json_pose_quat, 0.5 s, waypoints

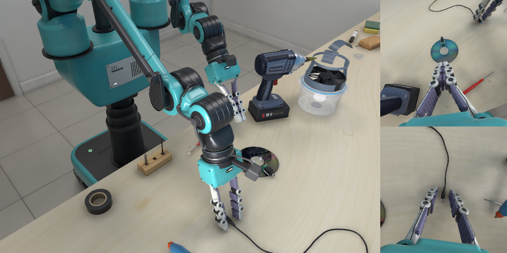R 813 -215 782, 30 -3 -95, -9 -100 0, 30. L 645 12 853, 65 -14 -75, -21 -98 0, 0. Camera 1045 -560 1378, -56 53 -64, 69 72 0
{"right": {"position": [0.813, -0.215, 0.782], "rotation": [0.007, 0.987, -0.045, 0.154], "gripper": 0.030}, "left": {"position": [0.645, 0.012, 0.853], "rotation": [0.039, 0.929, -0.097, 0.354], "gripper": 0.000}}

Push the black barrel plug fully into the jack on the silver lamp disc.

{"right": {"position": [0.814, -0.210, 0.784], "rotation": [0.007, 0.987, -0.047, 0.153], "gripper": 0.000}, "left": {"position": [0.650, 0.013, 0.850]}}
